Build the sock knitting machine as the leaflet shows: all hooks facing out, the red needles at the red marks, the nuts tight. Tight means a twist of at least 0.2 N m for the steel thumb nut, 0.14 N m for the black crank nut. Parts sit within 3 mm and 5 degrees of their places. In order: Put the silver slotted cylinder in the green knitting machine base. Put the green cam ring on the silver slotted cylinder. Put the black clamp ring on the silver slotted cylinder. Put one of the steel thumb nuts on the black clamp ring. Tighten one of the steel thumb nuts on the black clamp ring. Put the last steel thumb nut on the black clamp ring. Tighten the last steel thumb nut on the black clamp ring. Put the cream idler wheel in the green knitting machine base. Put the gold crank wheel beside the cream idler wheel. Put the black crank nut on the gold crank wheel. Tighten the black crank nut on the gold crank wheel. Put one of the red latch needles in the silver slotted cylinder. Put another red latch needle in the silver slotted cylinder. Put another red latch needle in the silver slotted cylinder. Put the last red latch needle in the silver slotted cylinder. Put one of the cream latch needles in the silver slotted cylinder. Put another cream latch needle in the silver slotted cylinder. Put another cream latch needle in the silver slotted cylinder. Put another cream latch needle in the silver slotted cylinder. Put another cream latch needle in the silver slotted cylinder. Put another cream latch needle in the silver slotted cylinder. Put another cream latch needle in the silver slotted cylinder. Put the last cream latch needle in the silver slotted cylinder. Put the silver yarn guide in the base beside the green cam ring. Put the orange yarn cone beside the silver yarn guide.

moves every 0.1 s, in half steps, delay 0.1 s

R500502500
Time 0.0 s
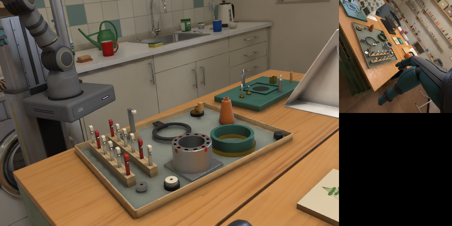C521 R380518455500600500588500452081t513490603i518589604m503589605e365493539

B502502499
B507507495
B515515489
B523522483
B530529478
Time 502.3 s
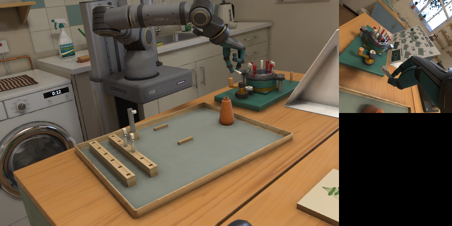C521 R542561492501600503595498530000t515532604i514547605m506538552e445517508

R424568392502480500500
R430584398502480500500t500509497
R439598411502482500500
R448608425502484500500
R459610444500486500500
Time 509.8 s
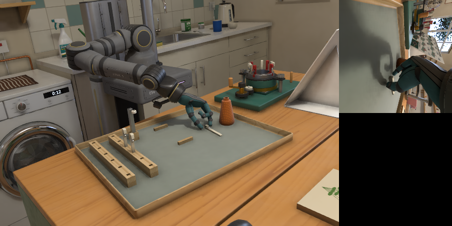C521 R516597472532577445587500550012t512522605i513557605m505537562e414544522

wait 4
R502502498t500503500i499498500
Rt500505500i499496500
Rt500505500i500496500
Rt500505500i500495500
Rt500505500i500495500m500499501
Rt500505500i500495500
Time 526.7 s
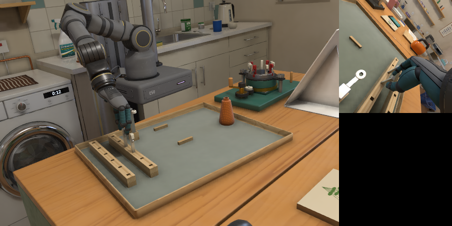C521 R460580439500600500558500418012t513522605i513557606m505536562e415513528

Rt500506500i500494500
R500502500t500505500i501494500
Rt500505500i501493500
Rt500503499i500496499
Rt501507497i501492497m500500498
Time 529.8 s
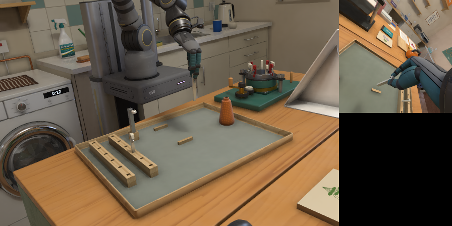C521 R512553460499600498527499404001t513529604i513549606m506537554e450481539

R621498589498530500500e572496504
R616498596498532500500e568504496
R610498600498532500500e566508490
R606500604498530500500e567514486
R602502608498530500500e571520484
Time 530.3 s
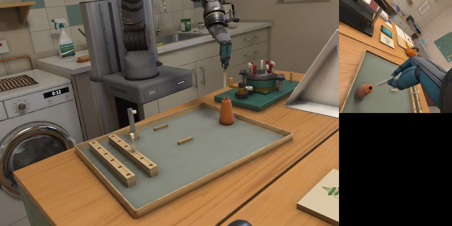C521 R536552478498600497507498400001t513529604i513549606m506537554e465480539

R599502613498528500500e577526486
R593502617498528500500e582528489
R587504621498528500500e586532497
R585506623498526500500e590534503
R581508626498524500500e595540511
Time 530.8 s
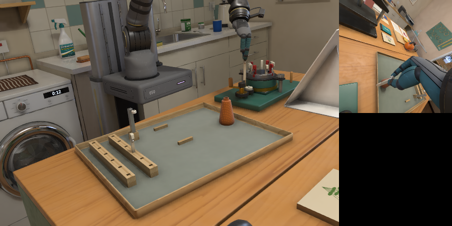C521 R555552500498600497488496401001t513529604i513549606m506537554e480484536

R579510628498522500500e595544519
R575510628500520500500e596548529
R569512616500518500500e588548533
R558516601500516500500e576546536
R540520574
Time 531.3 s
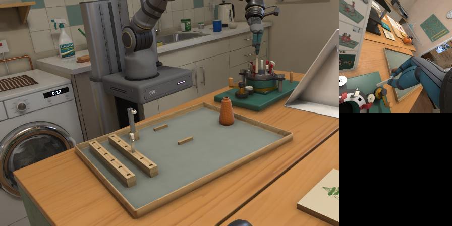C521 R570553523497600496473495404001t513529604i513549606m506537554e498493539

R525524549
R512518527
R505512512500502500500
hold
Rt502508498
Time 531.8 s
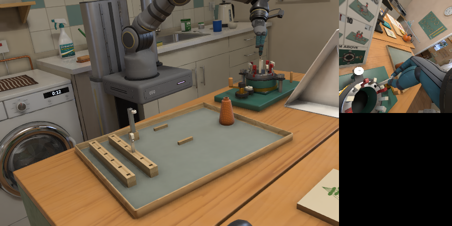C521 R575556532497600496470495405001t513529604i513549606m506537554e506498543

hold
hold
hold
hold
hold
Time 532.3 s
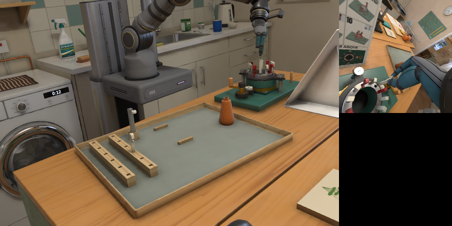C521 R575557532497600496469495405001t514529605i513549606m506537554e506498544

R500504500502502498500
R500506500504502496500
R500506500504502496500
R498506500
R498510500
R498516500
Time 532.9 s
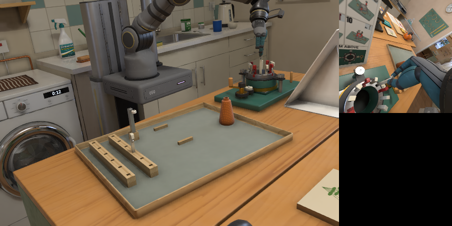C521 R575557532498600498469497405001t514529605i513549606m506537554e505498543

hold
hold
hold
hold
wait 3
R500516500
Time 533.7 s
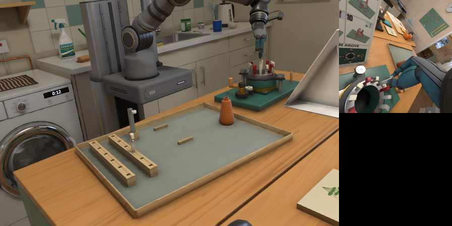C521 R575559532499600498468497405001t514529605i513549606m506537554e506498543

R498530502
R498544502t500508498
R500548502
R500546500
R500542498
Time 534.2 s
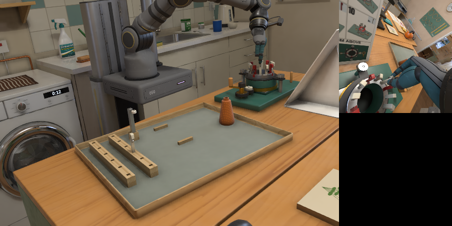C521 R575565532498600498468497405002t513529605i513549606m506537554e507499542

R498530498
hold
R500508500
hold
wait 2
Rt500504499i500496499
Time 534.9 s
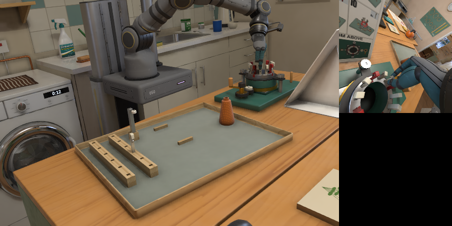C521 R575569532499600498468497405002t513529605i513549606m506537554e508501542

Rt501500500i500499500
Rt500499500i500501500
Rt500498500i500501500
Rt500498500i500502500
Rt500497500i500503500
Rt500494499i500507499m500500502
Ri500505499
Rt500497500m500498504
Rt500499500m500498504
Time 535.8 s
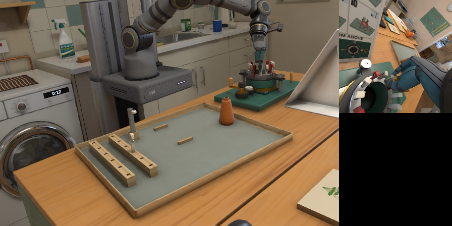C521 R575569532498600498468497405011t513523604i513556605m506537555e508501542

Rm500500505
Rm500501504
hold
hold
R496482496e494496494
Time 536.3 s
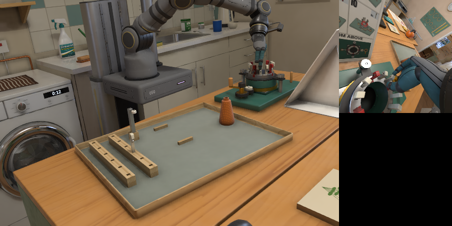C521 R575569532499600498468497405012t513522604i513557605m506537562e508501542

R491466490
R477458477500496500500
R460462460500492500500
R434472438502488500500
R411480417502484500500e402434473
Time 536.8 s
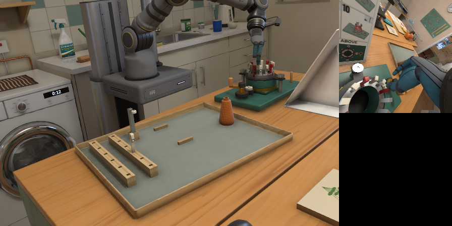C521 R571563529499600498471497404012t513522604i513557605m506537562e504498541

R398486402502480500500e387432478
R392488396500478500500e381434493
R390492394500476502500
R388494394500474502500
R386496392500472502500
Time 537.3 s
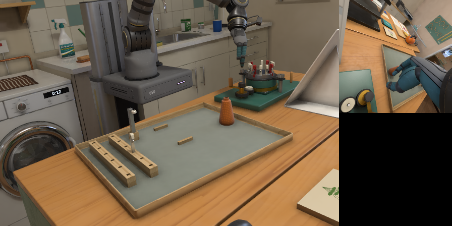C521 R552560510500600498484498401012t513522604i513557605m506537562e483485538

R386498392500470502500t500499500
R386500390500470500500e427464560
R386502390500470500500
R386500390500470500500
R388500390500468500500i500501500
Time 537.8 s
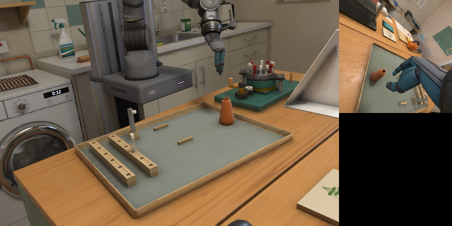C521 R529560489500600499505499400013t513521604i513557605m506537562e466476548

R390498390500468500500
R390498388500468500500e451506479
R389498386500468500500e431516456
R387502386500468500500e408530437
R388506390500468500500e394544430
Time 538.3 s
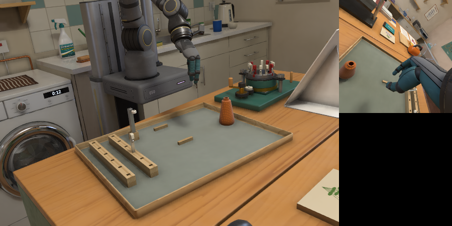C521 R508559468500600500526500403013t513521604i513558605m506537562e458476549

R388510392498470500500e384560426
R388514394498472500500
R386520392498472500500
R386526392500474500500
R388536394500476500500
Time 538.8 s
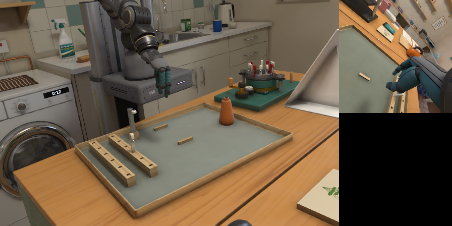C521 R486561448500600500544500410013t513521604i513558605m506537562e436487535

R398550404500478500500
R411562417500480500500
R436568439500486500500
R460564462500490500500
R481546481
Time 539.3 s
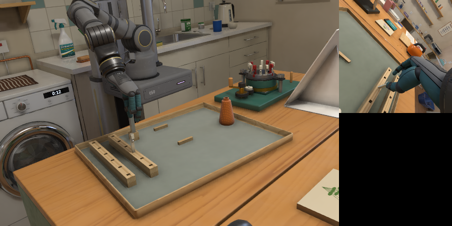C521 R468571431501600501556500417013t513521604i513558605m506537562e424507523

hold
hold
hold
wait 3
R500512498498500500500
R502522498e494514496
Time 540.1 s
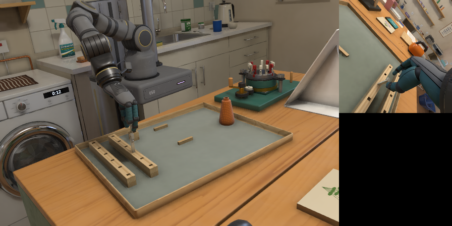C521 R466575430500600500557500418013t513521604i513558605m506537562e423512521

R502530498
R500530500
R500522500
hold
R500506500
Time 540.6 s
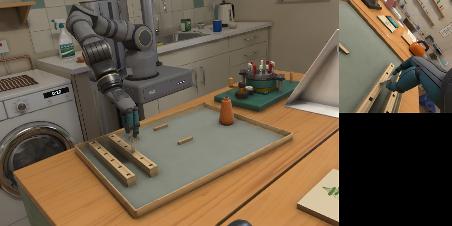C521 R466579429500600500557499418013t513521604i513558605m506537562e422514520

hold
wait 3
R502504500
R502508500t500503500i500499500
R502508500500498500500t500505500i500497500
hold
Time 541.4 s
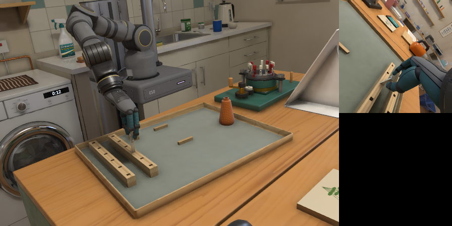C521 R466580429500600499557499418013t513522604i513558605m506537562e422514520

Rt500504500i500497500
Rt500504500i500497500
Rt500504500i500496500
Rt500504500
Rt500504500i500496500
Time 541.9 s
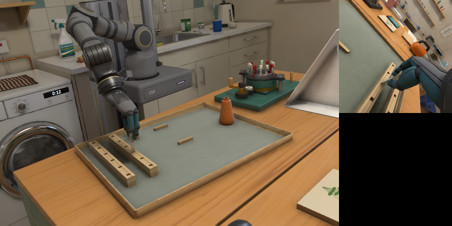C521 R466580429500600499558499419004t513528604i513553605m506537562e422515520

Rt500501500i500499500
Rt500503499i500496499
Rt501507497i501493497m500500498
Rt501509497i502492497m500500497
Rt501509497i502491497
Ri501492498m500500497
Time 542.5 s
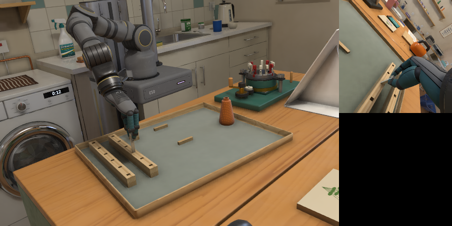C521 R466580429500600499558499419001t513531604i514551605m506537560e422515520

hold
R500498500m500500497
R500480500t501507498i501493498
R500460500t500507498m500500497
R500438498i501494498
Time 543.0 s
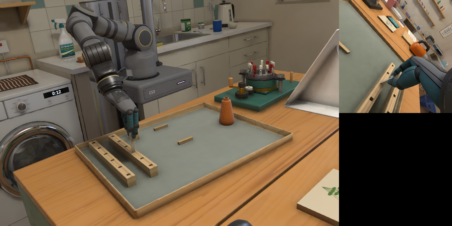C521 R466579429500600499558499419001t513531604i513551605m506537556e422514520

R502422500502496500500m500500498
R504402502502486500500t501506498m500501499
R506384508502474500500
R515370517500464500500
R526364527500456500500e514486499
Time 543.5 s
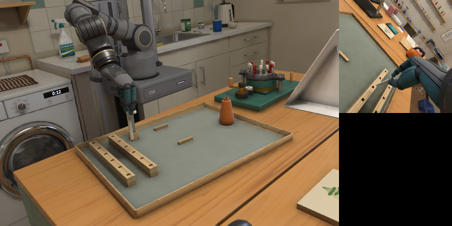C521 R467561430500600500564500423001t513530604i513551605m506538554e423510522

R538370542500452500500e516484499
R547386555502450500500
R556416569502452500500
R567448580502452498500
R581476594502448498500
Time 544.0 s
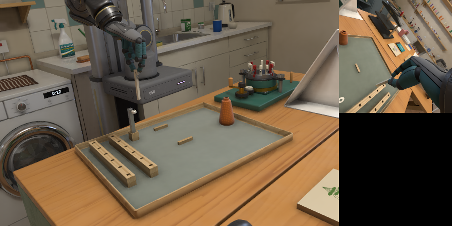C521 R475539439500600500585500447001t513530604i513551605m506538554e426506523

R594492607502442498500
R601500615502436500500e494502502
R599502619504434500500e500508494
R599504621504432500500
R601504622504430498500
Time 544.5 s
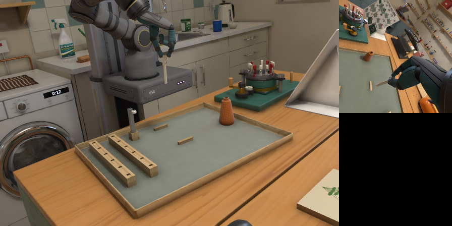C521 R493536459500600501599500484001t513530604i513551605m506538554e425505525

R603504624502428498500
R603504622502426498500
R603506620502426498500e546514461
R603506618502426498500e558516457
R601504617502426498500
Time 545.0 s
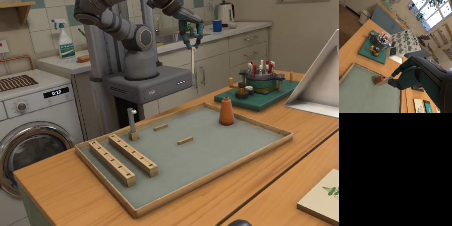C521 R513537482500600502595499532001t513530604i513551605m506538554e430506520

R599500617504426498500
R601498617504428498500
R603498616502428496500
R603500616502430496500
R601500619502430496500e621512479
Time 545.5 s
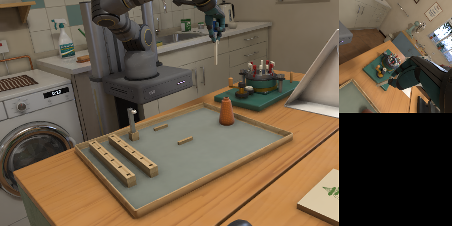C521 R533537505500600503568497573001t513530604i513551605m506538554e445508512

R599502619502432496500e630514489
R599502617502434496500e638516500
R597502619502436496500e643514514
R597502621502438496500
R599506619500442498500
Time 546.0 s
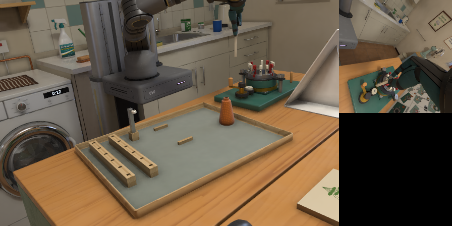C521 R553536527500600505529495595001t513530604i513551605m506538554e470510510

R599512617500444496500
R590528605500450496500
R577550594500454496500
R558576571500460498500
R543594550500466498500
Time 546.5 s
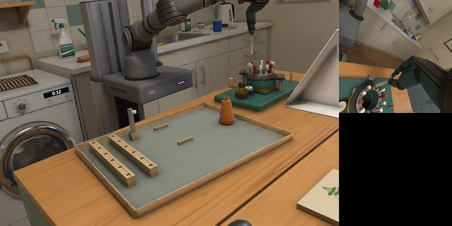C521 R571541547500600505494495600001t513530604i513551605m506538554e498513520

R526592529500474498500
R515578513500482498500e524542507
R506552506e510530499
hold
hold
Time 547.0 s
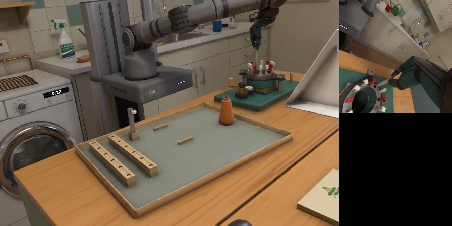C521 R576556552500600505479495598001t513530604i513551605m506538554e507521525

hold
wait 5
R498500498498502498500
R498500496496506498500
hold
hold
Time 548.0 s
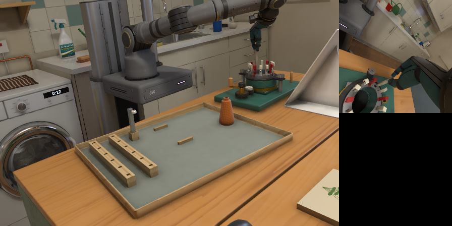C521 R576556552501600504480496598001t513530604i513551605m506538554e506522524

R498508498
R498514498
R498514500
R500510500
hold
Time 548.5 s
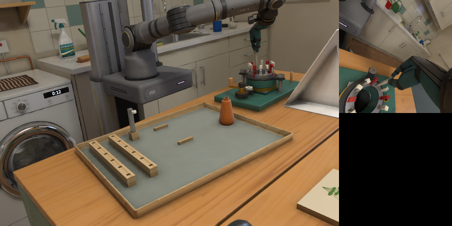C521 R576557552501600503482497598001t513530604i513551605m506538554e505522523

hold
hold
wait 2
R500516498
R500528498
R500540498
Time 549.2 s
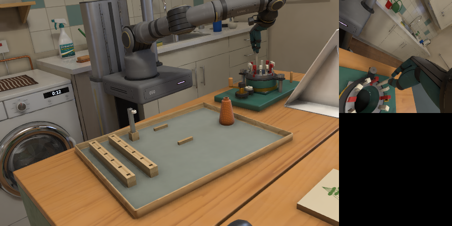C521 R576559552501600503482497598001t513530604i513551605m506538554e506522523

R498544498
R498544500
R498542500
R498530500
hold
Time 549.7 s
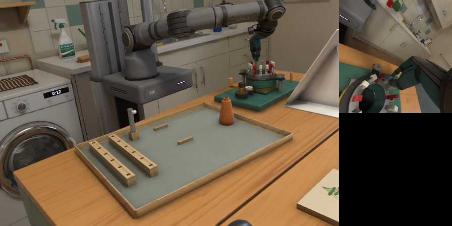C521 R576567552501600503481497598001t513530604i513551605m506538554e505525522

hold
R500504500
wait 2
Rt501504499i501496499
Rt500501500i500499500
Rt500499500i500501500
Rt500499500i500501500
Rt500498500i500502500
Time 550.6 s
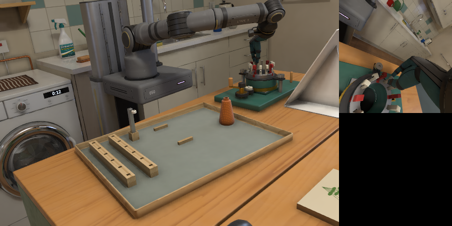C521 R576568552501600503481497598003t513529604i513552605m506538554e505526522

Rt500497500i500502500
Rt500496500i500504500
Rt500495500i500503500m500499503
Rt500496500m500499506
Rt500497500i499501500m500499506
Rm499500505
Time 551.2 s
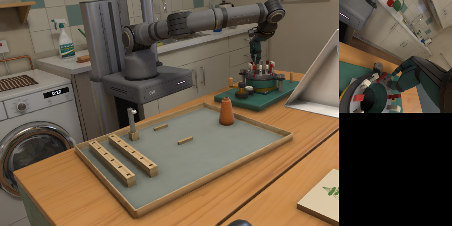C521 R576568552501600503481497598010t513524604i513556605m506537556e505526522

Rm499500502
Rm500500502
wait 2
R496484498500502500500
R492470494
R477466483500504500500
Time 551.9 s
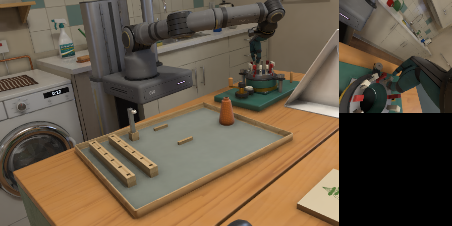C521 R576567552501600503482497598011t513523604i513556605m506537562e505526521

R460474468500508500500
R435482446500514500500e423486444
R414486429500518502500t500499500i500501500
R397488416500524502500
R387490410500526502500t500498500i500501500
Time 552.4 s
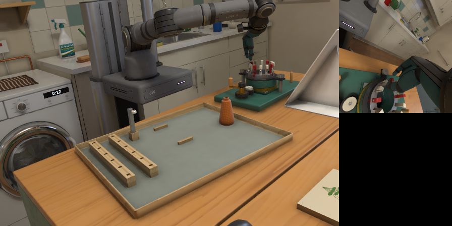C521 R565562544502600503489497599012t513522604i513557605m506537562e495522515

R383494408500530502500e355486452
R381498407500532502500i500501500e354492464
R383500406500534502500e356498476
R385502406500536502500t500499500i500501500
R385504406500538504500i500501500
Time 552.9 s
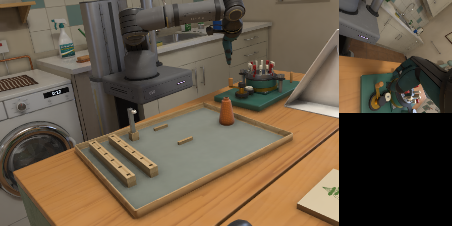C521 R543561526502600502510497599014t513521604i513558605m506537562e467519506

R385504406500538504500t500498500i500501500
R387504406500538504500t500499500i500501500
R387504406500538502500t500499500i500501500e385504529
R385504406498540502500t500499500i500501500e394506534
R383502406498540502500i500501500
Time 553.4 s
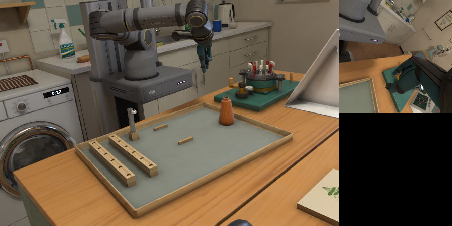C521 R520561508501600502535497593016t512519604i513559605m506537562e442519508

R380502405498540502500
R380502405500538502500
R380502405500538502500
R382504404498536502500e446510533
R384506402498534502500
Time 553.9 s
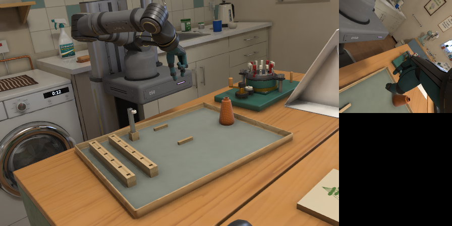C521 R497561490501600502559498581017t512519604i513560605m506537562e425520516

R384510402498534502500
R384514402500532502500
R383518406498530502500
R391524412498526502500
R402528423498522502500
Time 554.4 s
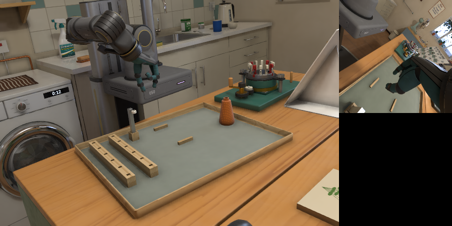C521 R474563472501600501575499566017t512519604i513560605m506537562e419522520

R427534442498516502500e503524488
R454536461
R477528479
hold
hold
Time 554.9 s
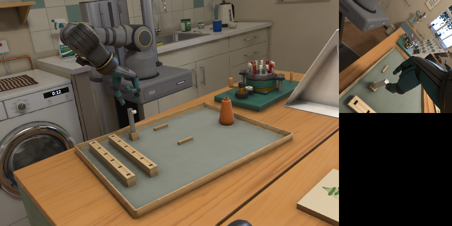C521 R462569462500600500581499559017t512519604i513560605m506537562e419526519

R500504498
hold
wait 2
R500516498502502500500
R500530498
R500540500
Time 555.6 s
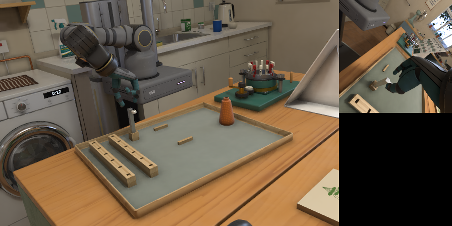C521 R461570462500600500581500559017t512519604i513560605m506537562e419527519

R500540502
R502528502
hold
R500508500
Rt500503500i500497500
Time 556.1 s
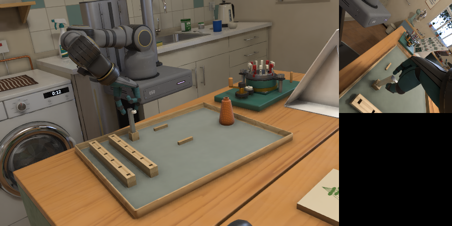C521 R462575462500600501581499559017t512519604i513560605m506537562e419529518

Rt500505500i500495500
Ri500495500
Rt500504500i500495500
Rt500504500i500495500
Ri500495500
